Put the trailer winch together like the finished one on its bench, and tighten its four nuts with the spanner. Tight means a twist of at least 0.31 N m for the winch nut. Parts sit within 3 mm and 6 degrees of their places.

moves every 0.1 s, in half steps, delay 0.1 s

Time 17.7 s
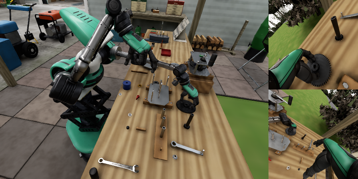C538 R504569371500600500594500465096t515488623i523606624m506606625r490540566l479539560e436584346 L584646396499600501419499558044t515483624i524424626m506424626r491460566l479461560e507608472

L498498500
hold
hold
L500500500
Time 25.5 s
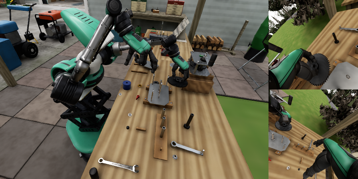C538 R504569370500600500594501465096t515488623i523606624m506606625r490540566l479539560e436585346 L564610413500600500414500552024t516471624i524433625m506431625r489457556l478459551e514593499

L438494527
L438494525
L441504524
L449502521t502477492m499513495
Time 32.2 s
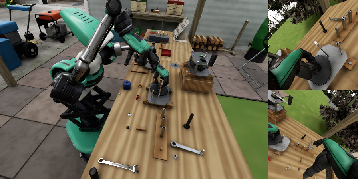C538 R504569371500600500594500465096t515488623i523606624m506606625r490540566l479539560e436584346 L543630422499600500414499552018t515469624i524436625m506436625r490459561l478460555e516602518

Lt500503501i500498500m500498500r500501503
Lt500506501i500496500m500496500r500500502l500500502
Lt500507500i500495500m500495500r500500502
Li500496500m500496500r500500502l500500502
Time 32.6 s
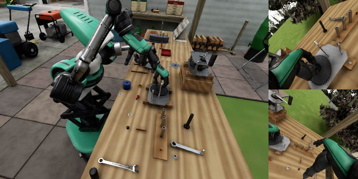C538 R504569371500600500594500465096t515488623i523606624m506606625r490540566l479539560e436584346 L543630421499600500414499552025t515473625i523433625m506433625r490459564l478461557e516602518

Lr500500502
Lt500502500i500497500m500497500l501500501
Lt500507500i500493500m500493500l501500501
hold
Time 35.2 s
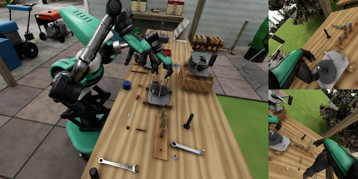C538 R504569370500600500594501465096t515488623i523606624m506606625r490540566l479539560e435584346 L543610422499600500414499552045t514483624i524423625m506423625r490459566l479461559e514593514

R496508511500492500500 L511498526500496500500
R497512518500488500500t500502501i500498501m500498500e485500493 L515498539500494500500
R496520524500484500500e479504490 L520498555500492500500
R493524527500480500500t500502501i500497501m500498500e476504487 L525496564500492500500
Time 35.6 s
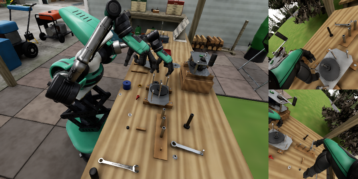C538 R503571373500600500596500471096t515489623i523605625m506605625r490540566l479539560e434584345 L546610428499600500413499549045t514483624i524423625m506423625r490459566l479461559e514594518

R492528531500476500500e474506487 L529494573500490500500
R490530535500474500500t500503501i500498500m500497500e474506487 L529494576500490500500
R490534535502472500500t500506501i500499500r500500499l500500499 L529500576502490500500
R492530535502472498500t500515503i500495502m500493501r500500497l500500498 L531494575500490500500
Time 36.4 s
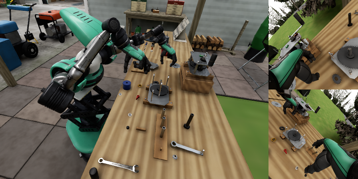C538 R500585387500600500600500508078t515503626i523595626m506596625r490540565l479539559e428589340 L558609458499600501407499536045t514483624i524423625m506423625r490459566l479461559e509598539

R488532541502474500500t500510500i500495500m500493500r500501498l500500499 L531512575500492500500
R490540545502474502500t500499500i500501500m500499500r500500501l501500500 L533524573500492500500
R493532550500476500500t500494499i500501499m500503500r500500501l500500501e502508498 L538518570500494500500
R490532555500480500500l500500501 L534518569500494500500
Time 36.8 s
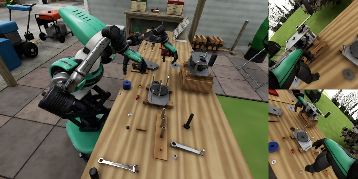C538 R498593397499600500596501528079t515501626i524597626m506594625r490540566l479539559e428593339 L566613475499600500405499530045t514483624i524423625m506423625r490459566l479461559e504602550

R485530560500482500500t500496499 L531518573500494500500
R483532562502480500500 L531516573500494498500
R485532560502480500500 L533518575500494500500
R487534561502482500500 L535518574500492500500
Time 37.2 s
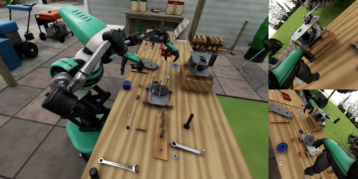C538 R495599409500600500591500541084t515497625i524596625m506596625r490540566l479539560e431594340 L573617490499600500404499526045t514483624i524423625m506423625r490459566l479461559e500605556

R486534563500482500500 L535518574502492500500
R486532563500480500500 L533518573502494500500
R487532561500480500500 L533518573500494498500
R487532561502482500500e524502511 L534520571500494498500e483502517
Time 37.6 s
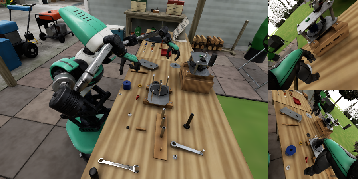C538 R492606422500600499585501553084t515497625i524596625m506596625r490540566l479539560e437595342 L580621505499600500402499522045t514483624i524423625m506423625r490459566l479461559e496607560

R487536559502484500500 L537524566500494500500
R488538553500484500500 L539528562500496500500t501499500
R490546545500488500500 L542538557i500501500m500501500
R493552535500492498500 L545542553500498498500i500499500
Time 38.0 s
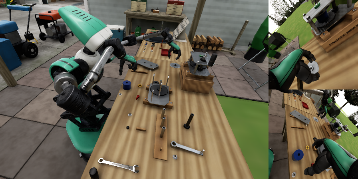C538 R490613432499600499579501561084t515497625i524596625m506596625r490540566l479539560e441596344 L587626517499600500402499519045t515483624i524423625m506423625r490459566l479461559e495607561

R495556526502496500500 L544544547t500495500i500502500m500503500
R497554518 L543542544t500500501i501500500m500501500
R497546514 L536534537i500501500
R498536510e502508498 L529528530t500501500
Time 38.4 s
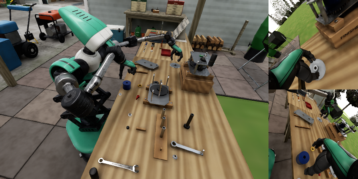C538 R489624437499600500577501563084t515497625i524596625m506596625r490540566l479539560e443600345 L596635527499600500402499518042t515481625i524424625m506425625r490459566l479461559e496609560

R499524506 L519518520e505500495
R500516502 L512512514
hold
hold
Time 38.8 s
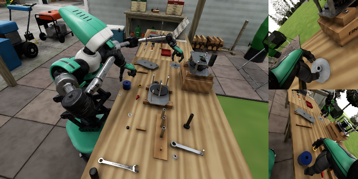C538 R489629438499600500577500563084t515497625i524596625m506596625r490540566l479539560e443601345 L600638531499600500402499518042t515481624i524424625m506425625r490459566l479461559e498610559

hold
hold
R500504500
R498508500t500502500i500498500m500498500
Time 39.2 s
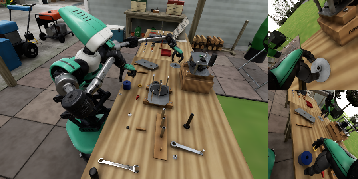C538 R489629438499600500578500563084t515497625i524596625m506596625r490540566l479539560e443601345 L600638531499600500402499518042t515481624i524424625m506425625r490459566l479461559e498610559

R498518500t500505501i500497501
R500528500498500498500t500501500i500497500
R502538500t500501500i500499500
R500542500t500507500i500496500m500496500r500500498l500500498
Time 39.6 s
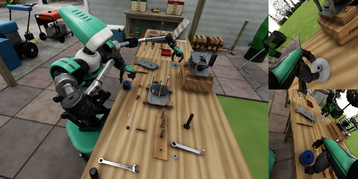C538 R490635438500600500577500563079t515500625i524593626m506595625r490540566l479539560e443604344 L600638531500600500402499518042t515481624i524424625m506425625r490459566l479461559e497610559

R500540500t500502500i500498500r499500500l501500500
R500532498m500499500r500500501
R500522498t500507500i500495500m500495500r500500499l500500499
R500514500t500500499i500499500m500499500r500500501l500500501
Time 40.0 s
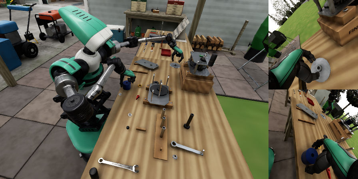C538 R490642438500600500578500563073t515503625i524591626m506591625r490540566l479539559e443607343 L600638531500600500402499518042t515481624i524424625m506425625r490459566l479461559e497610559

Rt500508500i500496500m500495500r500500499l500500499
Rt500497500i500502500m500501500r500500501l500500501
Rt500497500
Rt500497500i500501500m500501500
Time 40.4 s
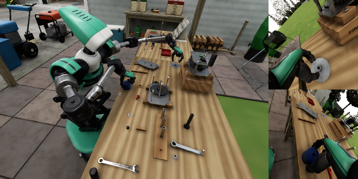C538 R490643438500600500578500563067t515507625i524588626m506588625r490540566l478539559e443608343 L600638531500600500402499518042t515481624i524424625m506425625r490459566l479461559e497610559

hold
Ri500501500
Rt500505500i500498500m500497500r500500499l501500499
Rt500500499i500499500m500498500r500500501l501500500
Rt500502500m500498500r500501500
Rt500511500i500494500m500493499r500500498l500500498
Rt500503500i500499500m500499500r500500499l499500500
Rt500507500i500497500m500496500r500500499l500500499
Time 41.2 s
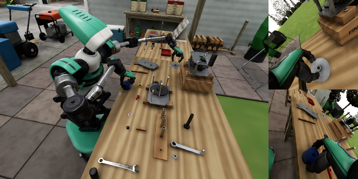C538 R490643438500600500577500563057t515512625i524585626m506583625r490540565l479539558e443608343 L600638531500600500402499518042t515481624i524424625m506425625r490459566l479461559e497610559

R500500500t500496500m500501501r500500501l500500501
Rt500499500i500500499m500499500
Rt500505500i500498500m500497500l501500500
Rt501513499i500495500m500494499r500500497l501501498
Rt500499500i500498500m501500500r500500501l500500501
Rt500502500m500498500r500500501l500500501
Rt500510499i499495500m500494499r500501500l500500499
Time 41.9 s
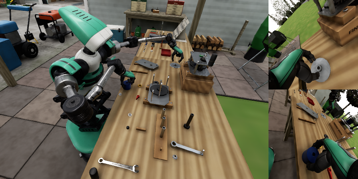C538 R490643438500600500578500563054t515513625i524583625m506582625r490540565l479539559e443608343 L600638531500600500402499518042t515481624i524424625m506425625r490459566l479461559e497610559

Rt501518497i499492500m500491498r500500497
Rt501520497i499491500m500490498r500500497l501500497
Rt501521496i499490499m500490498r500500497l501501498
Rr500500497l501501498
Rt501519497r500500497l500500498
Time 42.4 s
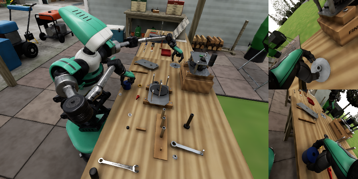C538 R490643438500600500577500563051t515515624i524582626m506581625r490541561l479540556e443608343 L600638531500600500402499518042t515481624i524424625m506425625r490459566l479461559e497610559

Rt502518497i499491499r500500497l500500498
Rt501516497i500492499m500491498l500500498
Rt501515497i500493499m500492498r500501497l500501498
Rt501514498l500501498
Ri499494500m500493499
Rr499501499l500501499
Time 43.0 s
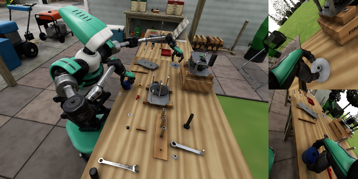C538 R490643438500600500578500563052t515515624i524582625m506581625r490541557l478541552e443608343 L600638531500600500402499518042t515481624i524424625m506425625r490459566l479461559e497610559

hold
hold
hold
R498498502
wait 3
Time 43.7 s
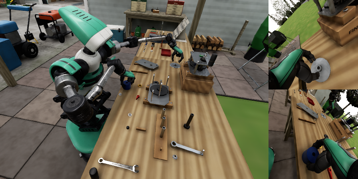C538 R490643438500600500578500563052t515515624i524582626m506581625r490542556l478542551e443608343 L600638531499600500402499518042t515481624i524424625m506425625r490459566l479461559e497610559

R500492500
R500486500
R500474500
R500462500t501518497i499491499m500491498r500501499
R500446498t502520497i499490499m500490498
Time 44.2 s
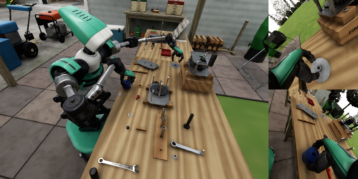C538 R490639438500600500577500563052t515515624i524582626m506581625r490542556l478542551e443606344 L600638531499600500402499518042t515481624i524424625m506425625r490459566l479461559e497610559

R502436498t502522496i499488499m500488497
R507432497500502500500t502523496
R515434497500506500500
R526438493500512500500
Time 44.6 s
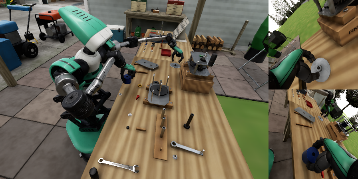C538 R491627438500600500578500562051t515515624i524581625m506580625r490543556l478542551e444600345 L600638531500600500402499518042t515481624i524424625m506425625r490459566l479461559e497610559

R539444489500518500500
R546448484500522500500
R552450483500526500500
R552452483500526500500
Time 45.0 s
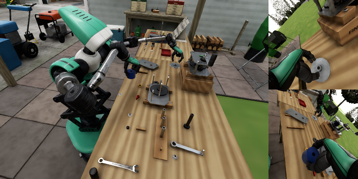C538 R498617436500600500585500553051t515515624i524581625m506580625r490543556l478542551e447596348 L600638531500600500402499518042t515481624i524424625m506425625r490459566l479461559e497610559

R554454485500528500500
R556462484498528500500e514468523
R560468483498528498500
R562478481500530498500
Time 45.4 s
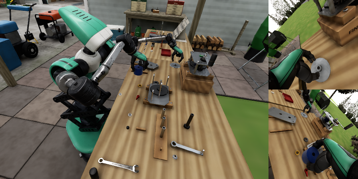C538 R510607432499600499594501534051t515515624i524581625m506580625r490543556l478542551e451588354 L600638531500600500402499518042t515481624i524424625m506425625r490459566l479461559e497610559

R565490479500530498500 L500500500
R567496478500532498500
R567500478500532498500
R569500478498532498500
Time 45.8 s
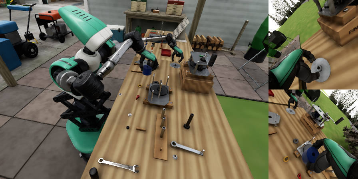C538 R522605428500600500599500515051t515515624i524581625m506580625r490543556l478542551e454587358 L600638531500600500402499518042t515481624i524424625m506425625r490459566l479461559e498610559

R569500478498532500500
R565502479500530500500
R556506482500526498500
R543510486500520498500
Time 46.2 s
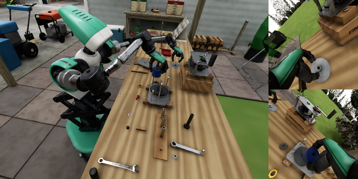C538 R536605424499600500600501493051t515515624i524581625m506580625r490543556l478542551e459585365 L600638531500600500402499518042t515481624i524424625m506425625r490459566l479461559e498610559

R530510489500514498500
R517512495498508498500
R506512499
hold
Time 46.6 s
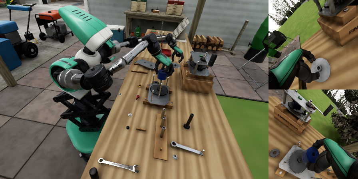C538 R544608422500600499598500482051t515515624i524581625m506580625r490543556l478542551e461585368 L600638531500600500402499518042t515481624i524424625m506425625r490459566l479461559e498610559

hold
R498498500
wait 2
R498500502
R494504501
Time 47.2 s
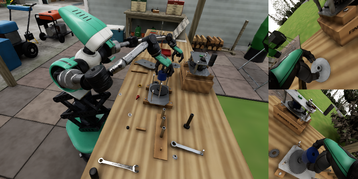C538 R544609422500600499598500482051t515515624i524581625m506580625r490543556l478542551e461585368 L600638531499600500402499518042t515481624i524424625m506425625r490459566l479461559e498610559

R494508501
R496510499
R500510500
R500510500
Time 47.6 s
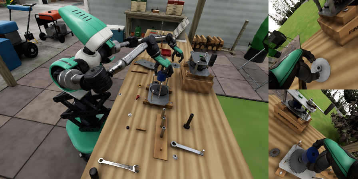C538 R543611422500600499598499482051t515515624i524581625m506580625r490543556l478542551e461586367 L600638531499600500402499518042t515481624i524424625m506425625r490459566l479461559e498610559

R500510502
R498510500
R498510500
R500510500
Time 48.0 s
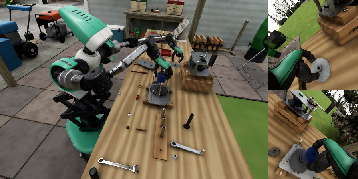C538 R543613422500600499598500482051t515515624i524581625m506580625r490543556l478542551e461587367 L600638531499600500402499518042t515481624i524424625m506425625r490459566l479461559e498610559

R500510500
R500510500
R498510500
R498510500
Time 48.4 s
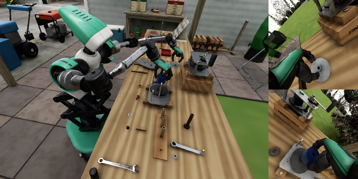C538 R543615422500600499598500482051t515515624i524581625m506580625r490543556l478542551e461588366 L600638531499600500402499518042t515481624i524424625m506425625r490459566l479461559e498610559

R498510500
R498510502
R498510502
R498510500
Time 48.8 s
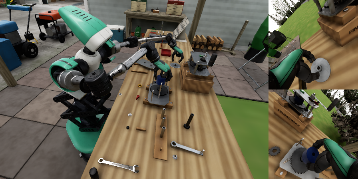C538 R543618422501600499598499482051t515515624i524582626m506580625r490543556l478542551e461589365 L600638531499600500402499518042t515481624i524424625m506425625r490459566l479461559e498610559

R498510500
R498510502
R500510502
R500510502
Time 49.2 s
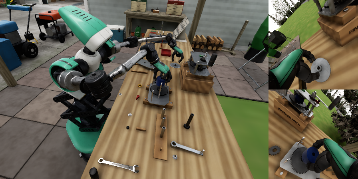C538 R543620422500600499598499482051t515515624i524582626m506580625r490543556l478542551e461590365 L600638531499600500402499518042t515481624i524424625m506425625r490459566l479461559e498610559

R498510502
R498510502
R498510502
R500512502
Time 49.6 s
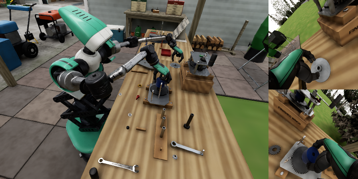C538 R543623422500600499598499482051t515515624i524582626m506580625r490543556l478542551e461591364 L600638531499600500402499518042t515481624i524424625m506425625r490459566l479461559e498610559

R500512502
R500510500
R498508500
R498510500
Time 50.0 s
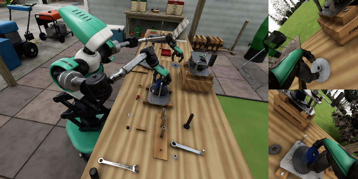C538 R543625422500600499598500482051t515515624i524582626m506580625r490543556l478542551e461592364 L600638531499600500402499518042t515481624i524424625m506425625r490459566l479461559e498610559

R498510500
R500510502
R500510502
R498510502
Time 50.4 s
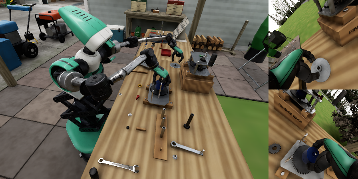C538 R543627422500600499598500482051t515515624i524582626m506580625r490543556l478542551e461593364 L600638531499600500402499518042t515481624i524424625m506425625r490459566l479461559e498610559

R498510500
R498510500
R498510500
R498510502
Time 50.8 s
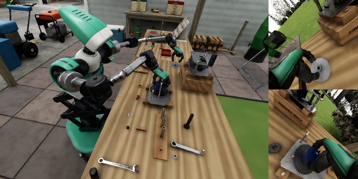C538 R543630422500600499598500482051t515515624i524582626m506580625r490543556l478542551e461594363 L600638531499600500402499518042t515481624i524424625m506425625r490459566l479461559e498610559

R498510502
R500510500
R500512500
R498498500
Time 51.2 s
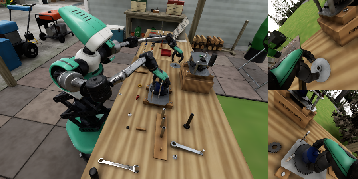C538 R543631422501600499598499482051t515515624i524582626m506580625r490543556l478542551e461595363 L600638531500600500402500518042t515481624i524424625m506425625r490459566l479461559e498610559

hold
hold
hold
hold
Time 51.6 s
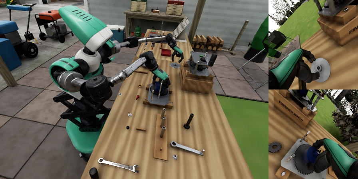C538 R543631422500600499598500482051t515515624i524582626m506581625r490543556l478542551e461595363 L600639531499600500402499518042t515481624i524424625m506425625r490459566l479461559e498610559

hold
Rt501512498i499493499m500493499
Rt500501500i500499500m500499500
Rt500499500i500501500m500501500
Rt500499500i500502500m500502500
Rt500498500i500502500m500502500
Rt500498500i500502500m500502500
Rt500497500i500502500m500502500
Rt500497500i500501500m500501500r500499502l500499501
Rt500494500i500504500m500504500r500499504l500498503
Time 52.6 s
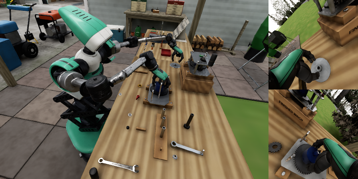C538 R543631422500600499598500482060t515510624i524586625m506585625r490542556l478542551e461595363 L600638531500600500402499518042t515481624i524424625m506425625r490459566l479461559e498610559

Ri499502500l501498506
Rr500499506l500500504
Rl500500503
R500496500r500499505l500500502
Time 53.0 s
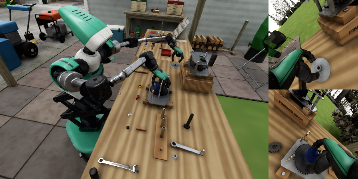C538 R543631422500600499598500482067t515506624i524588625m506588625r490541563l478540557e461595363 L600638531500600500402499518042t515481624i524424625m506425625r490459566l479461559e498610559

R500490500r500500502
R500480502r500500502
R500466502l501500501
R500452502502500500500
